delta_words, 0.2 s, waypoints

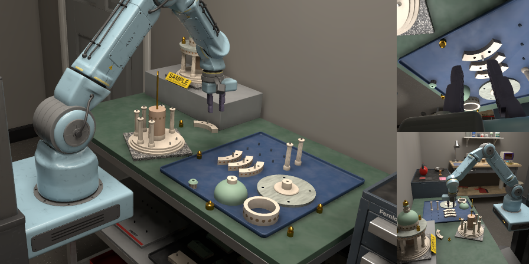R 72 578 1444, 5 99 -10, 90 0 44, 28. Camera 729, 2 42 91, 100 -5 0

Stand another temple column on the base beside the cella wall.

R right 55 down 2 near 26 tipaway 1
